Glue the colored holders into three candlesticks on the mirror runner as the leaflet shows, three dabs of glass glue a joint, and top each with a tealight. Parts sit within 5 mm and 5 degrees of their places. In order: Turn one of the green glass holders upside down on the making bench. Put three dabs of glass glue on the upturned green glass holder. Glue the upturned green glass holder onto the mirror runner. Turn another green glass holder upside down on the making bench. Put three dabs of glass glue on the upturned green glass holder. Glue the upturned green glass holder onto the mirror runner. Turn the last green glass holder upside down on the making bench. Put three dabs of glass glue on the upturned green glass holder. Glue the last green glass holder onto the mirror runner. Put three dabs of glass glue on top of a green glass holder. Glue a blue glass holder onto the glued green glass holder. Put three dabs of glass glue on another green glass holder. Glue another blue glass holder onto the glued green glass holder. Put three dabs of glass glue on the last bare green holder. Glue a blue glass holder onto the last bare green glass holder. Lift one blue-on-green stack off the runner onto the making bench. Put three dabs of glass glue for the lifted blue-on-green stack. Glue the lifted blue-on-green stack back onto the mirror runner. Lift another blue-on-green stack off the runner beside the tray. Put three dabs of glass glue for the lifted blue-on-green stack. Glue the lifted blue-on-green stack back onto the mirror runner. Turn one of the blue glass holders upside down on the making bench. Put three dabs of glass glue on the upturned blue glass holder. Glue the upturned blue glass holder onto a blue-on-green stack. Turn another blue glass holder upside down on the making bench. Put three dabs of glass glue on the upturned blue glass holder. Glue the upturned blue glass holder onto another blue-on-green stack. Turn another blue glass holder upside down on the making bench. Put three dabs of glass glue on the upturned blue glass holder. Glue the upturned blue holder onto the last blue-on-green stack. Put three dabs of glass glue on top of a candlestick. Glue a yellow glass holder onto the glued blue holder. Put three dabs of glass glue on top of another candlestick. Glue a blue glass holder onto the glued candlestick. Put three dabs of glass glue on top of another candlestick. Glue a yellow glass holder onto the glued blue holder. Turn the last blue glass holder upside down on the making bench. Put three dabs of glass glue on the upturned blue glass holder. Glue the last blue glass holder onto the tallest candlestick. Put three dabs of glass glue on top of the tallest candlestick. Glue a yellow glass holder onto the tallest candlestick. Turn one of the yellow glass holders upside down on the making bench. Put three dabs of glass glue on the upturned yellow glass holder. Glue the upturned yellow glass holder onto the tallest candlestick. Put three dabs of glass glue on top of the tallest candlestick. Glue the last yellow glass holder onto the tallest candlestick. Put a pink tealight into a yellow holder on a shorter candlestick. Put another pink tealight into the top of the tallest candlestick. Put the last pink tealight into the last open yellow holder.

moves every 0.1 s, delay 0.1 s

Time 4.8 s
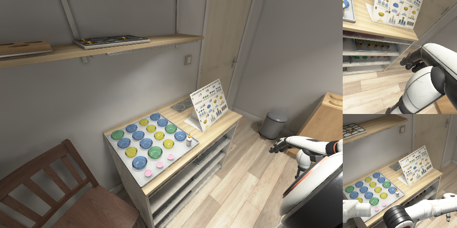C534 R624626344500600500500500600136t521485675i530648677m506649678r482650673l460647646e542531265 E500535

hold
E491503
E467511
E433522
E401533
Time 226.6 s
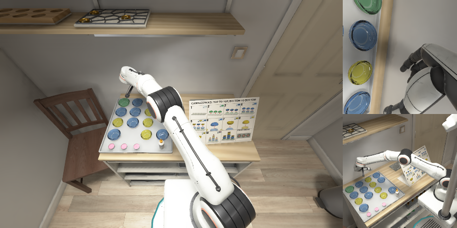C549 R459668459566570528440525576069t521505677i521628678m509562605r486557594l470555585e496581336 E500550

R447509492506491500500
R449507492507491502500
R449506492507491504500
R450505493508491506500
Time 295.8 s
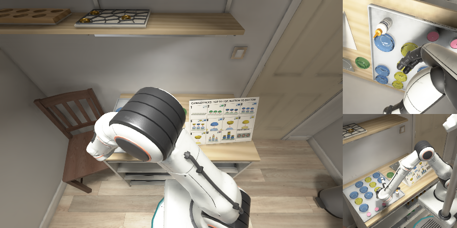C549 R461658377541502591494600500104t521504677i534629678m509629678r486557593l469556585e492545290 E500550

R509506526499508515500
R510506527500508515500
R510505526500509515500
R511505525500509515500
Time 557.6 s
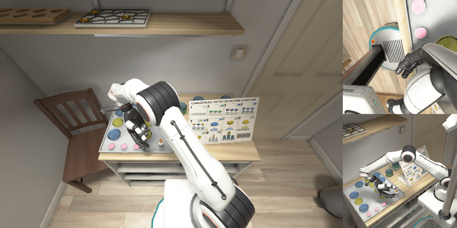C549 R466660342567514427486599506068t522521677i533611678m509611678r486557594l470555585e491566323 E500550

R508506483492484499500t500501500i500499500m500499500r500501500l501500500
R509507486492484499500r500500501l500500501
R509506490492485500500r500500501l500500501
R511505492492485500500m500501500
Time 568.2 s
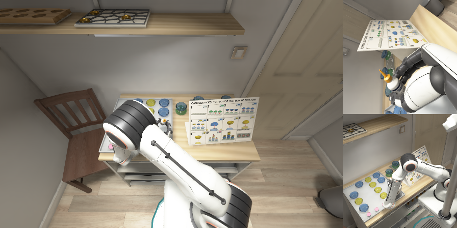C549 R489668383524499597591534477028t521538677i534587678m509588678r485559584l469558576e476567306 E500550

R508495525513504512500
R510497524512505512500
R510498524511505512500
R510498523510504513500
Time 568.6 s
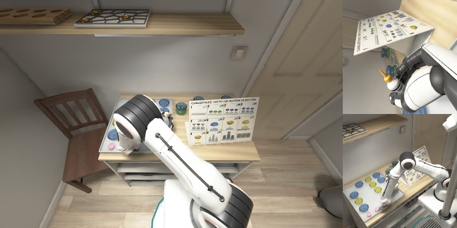C549 R493666394533485593582554479028t521538677i534587678m509588678r485559584l469558576e480569313 E500550

R510498522510505513500
R511498522510505513500
R510499521509505514500
R510500521509505514500
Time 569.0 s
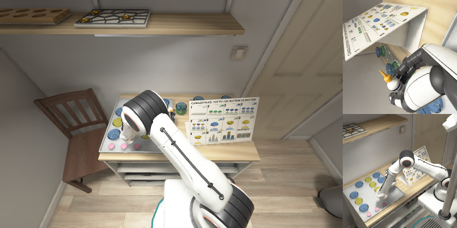C549 R498665404544478587568572484028t521538677i534587678m509588678r485559584l469558576e484570319 E500550

R510499519508505514500
R511499519508505514500
R511499519508505514500
R511500520509505514500
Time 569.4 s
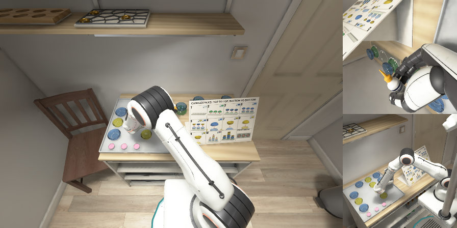C549 R503665413557477579550586489028t521538677i534587678m509588678r485559584l469558576e488570323 E500550

R510500520508505514500
R510501520508505515500
R510500519508505514500
R511499520508505514500
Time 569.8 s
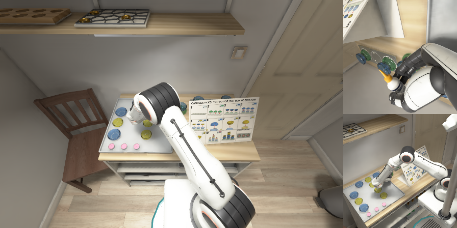C549 R508666421568480571530595498028t522538677i534587678m509588678r485559584l469558576e493570327 E500550

R513500520509505515500
R513500520509505515500
R513500520508505514500
R514500521508505514500
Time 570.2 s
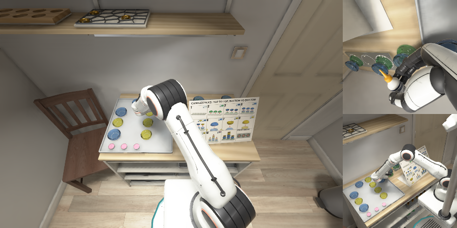C549 R513667430578487562509599510028t522538677i534587678m509588678r485559584l469558576e498569330 E500550

R516500521509505514500
R517499522509505514500
R519499522509505513500
R521499523509505514500
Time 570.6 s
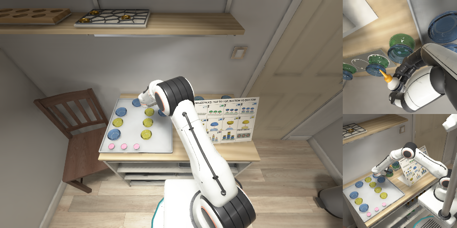C549 R520668440585496553490597524028t522538677i534587678m509588678r485559584l469558576e503569333 E500550

R523499522509505514500
R525498522510505513500
R528499522510506513500
R531500522510506513500
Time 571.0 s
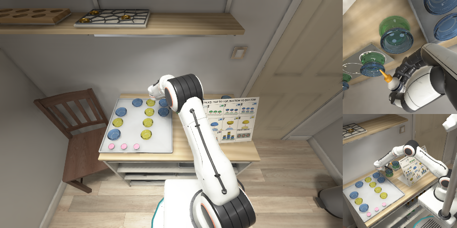C549 R531668449589506544475588540028t522538677i534587678m509588678r485559584l469558576e510569336 E500550

R534499523510506513500
R537499522510506512500
R541499522510506512500
R544499521510506512500
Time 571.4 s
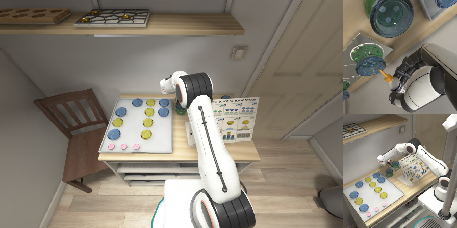C549 R546669459592517536465575556028t522538677i534587678m509588678r485559584l469558576e519569340 E500550

R547499519510506512500
R549500517510506511500
R551502515510506510500
R553503513510506510500
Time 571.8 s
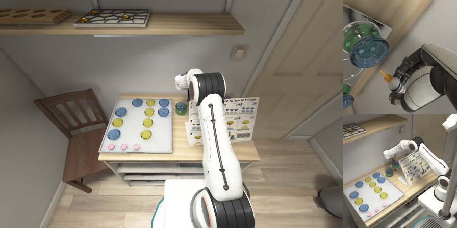C549 R566670468592528529460559570028t522538677i534587678m509588678r485559584l469558576e530571343 E500550

R554505509509506509500
R553505507508506509500
R544507504506505507500
R535509502505503505500
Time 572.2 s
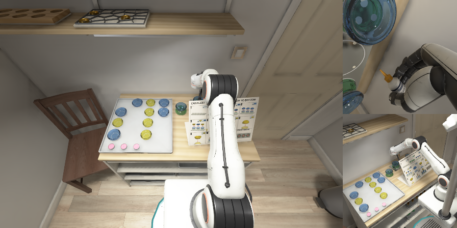C549 R588673472590537523461544581028t522538677i534587678m509588678r485559584l469558576e541573345 E500550

R521512501504502503500
R511514500
R504517501501500500500
R502519501
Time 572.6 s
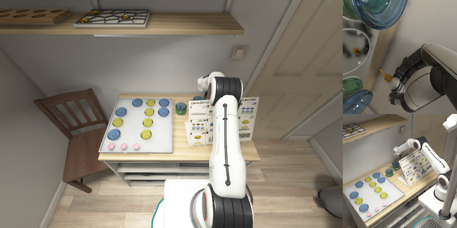C549 R596679472588540523461538584028t522538677i534587678m509587678r485559584l469558576e546577347 E500550

R500517500m499500500
R498515498
R497510497
R497508497
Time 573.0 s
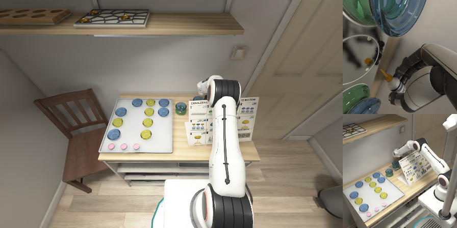C549 R596686472588541524460538584028t522538677i534587678m509588678r485559584l469558576e547581349 E500550

R498503497i500498500
R499500497t500505499r500500501l501499501
hold
hold
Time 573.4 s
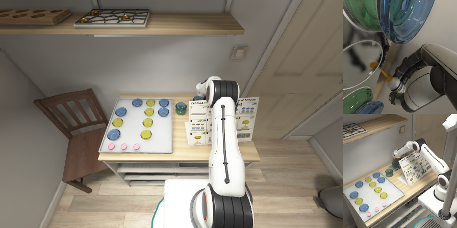C549 R596687471589540523461538584028t522538677i534587679m509589678r486559585l469558577e546582349 E500550

hold
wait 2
R499499497
Rt500505499i499497499
hold
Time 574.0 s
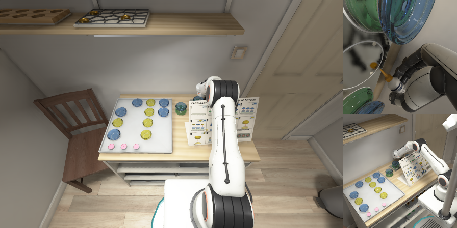C549 R595687471589540523461538584028t522538677i534587679m509589678r486559585l469557577e546582349 E500550

hold
R500499499t500507499i500496499m500497499
Rt500511497i499494498m500495498r500501498l500500499
Rt500513497i499493498r500501497l500501497
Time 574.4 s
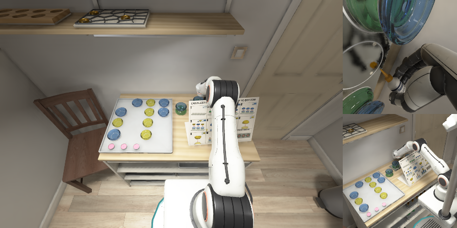C549 R595687471589540523461538584028t522539677i534587678m509589678r486559585l469557577e546582349 E500550

Rt501514497i499492498m500493498r500501496
Rr500501497l501501497
Rt501514497r500502497
Rm500493497l500501499
hold
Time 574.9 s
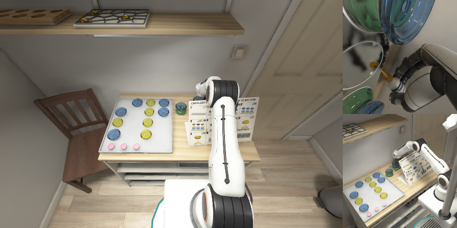C549 R595687471589540523461538584027t521539677i534586678m509588679r486560581l469559573e546582349 E500550

hold
R500501498
R500503497
R500503498
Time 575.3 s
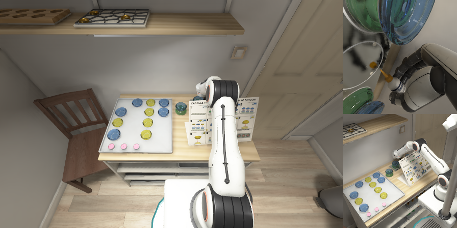C549 R595688471589540523461538584026t521539677i534586678m509588678r486561580l469559573e546582349 E500550

R500502499
hold
hold
hold
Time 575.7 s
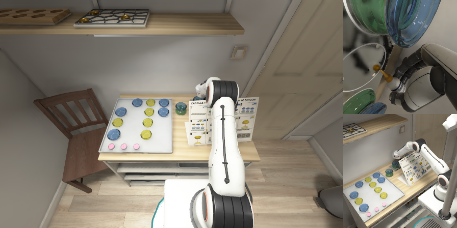C549 R595689470589540523461539584027t521539677i534586678m509588678r486561580l469559573e546582349 E500550

hold
hold
R500500498
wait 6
R500498499t502512497i498493498m499494498l501500499
R500496499t502511497i499494498m499495498
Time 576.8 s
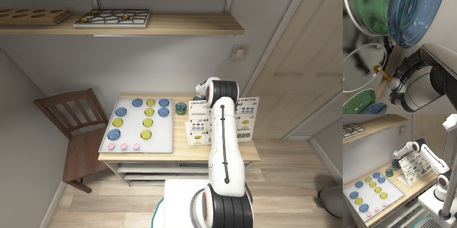C549 R595689470589540523461539584027t521539677i534586678m509588678r486561580l469559573e546582349 E500550

R500492498t501510498i499495498m500496498
R500488497t501509498
R499483495i499495499l500500501
R499481493500502500500t501508498m500497499r500500501
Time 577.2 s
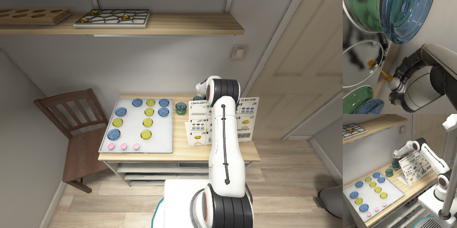C549 R595686470589540523461538584027t522539677i534586678m509588678r486561579l469559572e546580348 E500550

R498481492501504500500l501499502
R498484492501507500500i499495499r500499502
R497490491502512499500t500508499
R496495490503515499500l501500501
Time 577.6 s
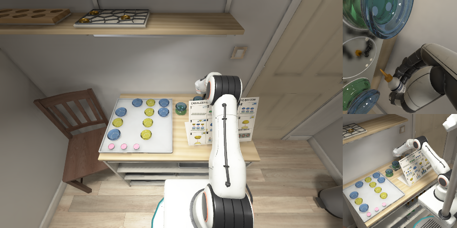C549 R594678466590540517467537587027t522539677i534587679m509588678r486560581l469559574e545575346 E500550

R495499488504517499500r499500501
R496500488504518499500
R495500487504518499500
R495500486505518498500
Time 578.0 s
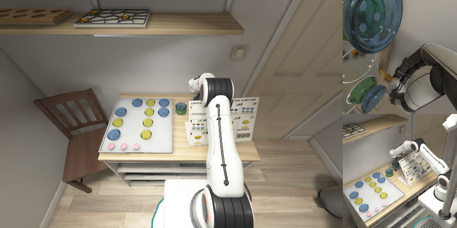C549 R593678460592539496491532594027t522538677i534586679m509588678r485560582l469559575e540578348 E500550

R495498486505518498500t501507498l500499501
R495498486505518499500
R496497487505517500500
R498499486505518501500
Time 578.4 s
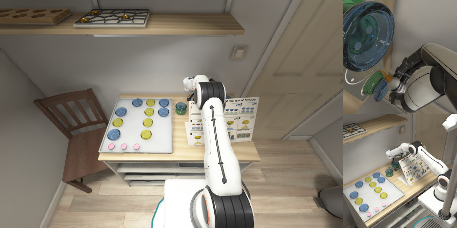C549 R591678453588540475516524596027t522538677i534586679m509588678r485560583l469558575e536585350 E500550

R499499486504518501500
R498499486503517502500
R497502487502515502500
R498505489501512502500
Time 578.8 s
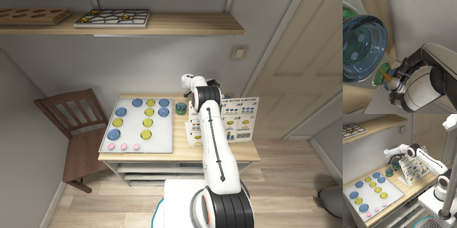C549 R589678447578545456539520590027t522538677i534586679m510588678r485560583l469558575e534591352 E500550

R499510493501507501500
R500513497500504500500
R499515499
R499515499500500500500
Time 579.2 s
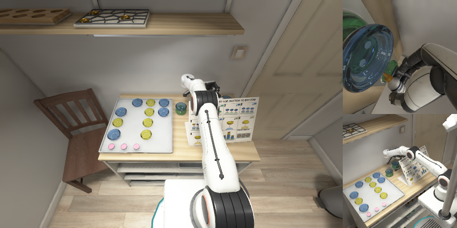C549 R588683444572546449548520585027t522538677i534586679m510588678r485560583l469558575e534598354 E500550

R498511500i499496499r500499501
R497507500
R497503500
R498501499l501500500
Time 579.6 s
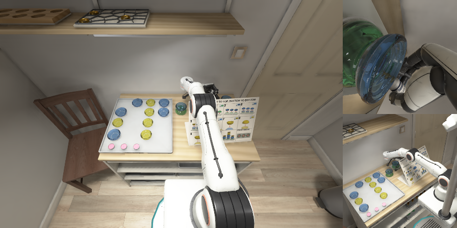C549 R587688445573546449548520586027t522538677i533587679m510588678r485559584l469558576e534603355 E500550

hold
hold
hold
Rt501511498i499494498m499496499
Rt501515497i499492497m499494498r500501498l501501499
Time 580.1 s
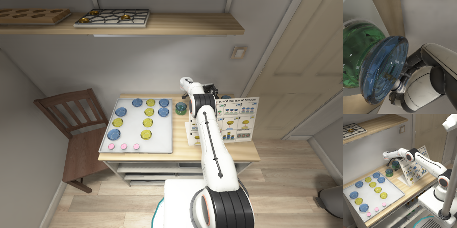C549 R587688445573546449548519586027t522538677i533587679m509588678r485559584l469558576e533603355 E500550

Rr500501497l500501498
Rr500501497l500501498
Rr500501497l500501498
hold
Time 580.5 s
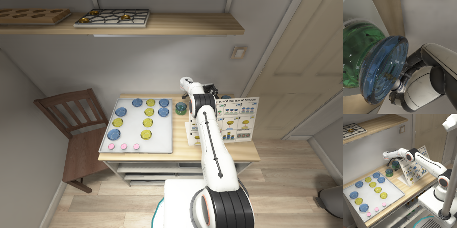C549 R587688445573546449548519586026t522539677i534586678m509588678r486560581l469559574e533603355 E500550

hold
R499500499
R498500499
R498500498
R498500498
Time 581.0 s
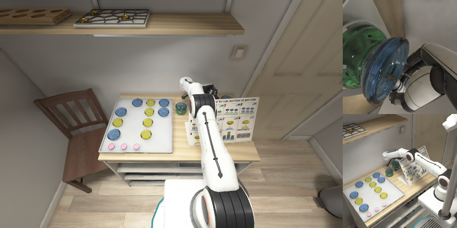C549 R586689445573546449548519586026t522539677i534586678m509588678r486561580l469559572e533604355 E500550

hold
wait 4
R501498499t500512497i499493498r500501499
R501496499t500510498i499494498m500495498
R501494499t500509498m500496498
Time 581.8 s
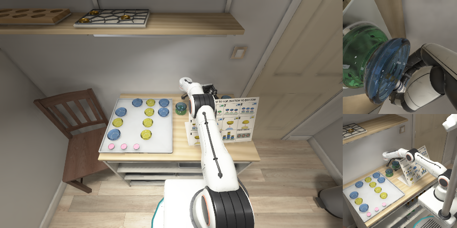C549 R586689444573546449548519586026t522539677i534586678m509588678r486561580l469559572e533603355 E500550

R501492498i499495499m500496499
R504492494501500500500t500508498m500497499r499500500
R509492490503500499500r500499501l501500501
R515493485504501499500l501499501
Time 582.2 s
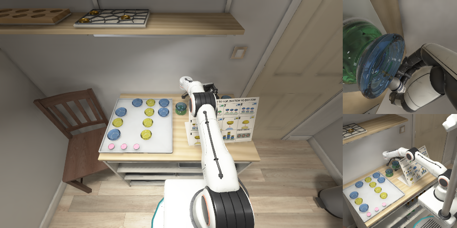C549 R586686444573546450547519586027t522539677i534587679m509588678r486561579l469559572e533600354 E500550

R518494481505501499500t501507499i499496499r500499502l501499502
R519497480505500499500
R516501481504500499500
R511504487503501499500r500500501l501500501
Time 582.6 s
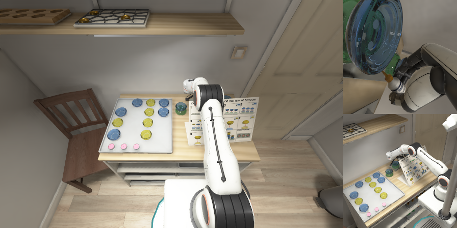C549 R593684437574549453548512587027t522538677i533586679m509588678r486560582l469558574e536587351 E500550

R506506493
R500506497
R498505499
R497504499500500500500
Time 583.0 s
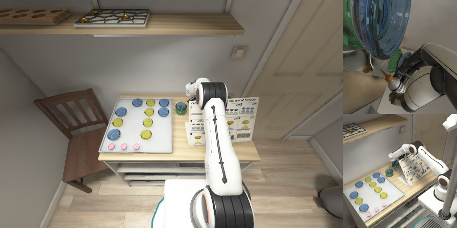C549 R596687433574550454549508587027t522538677i533586679m509587678r486560583l470558575e538585351 E500550

R498503500t499508499i500496499m500499500
hold
hold
hold
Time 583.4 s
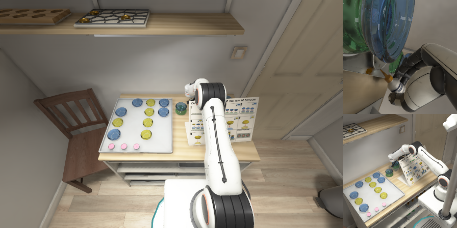C549 R596688434574550454549508587027t522537678i533585679m508586678r486560583l470558575e537586351 E500550

Rt499511497r500500501l500499501
Rt500515496i499495498m501498499r499500500
Rt500517496i499494498m500497499r500501498l500501499
Rm500497498r500501497l501501498
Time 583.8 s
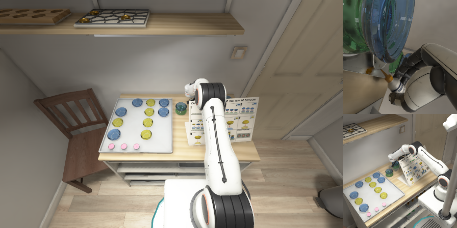C549 R595688434574550454549508587026t522538677i533585678m509586678r485560583l469557576e537586351 E500550

Rt500516496r500501497l501501497
Rl500501498
hold
hold
R500500499t499513497m501498499
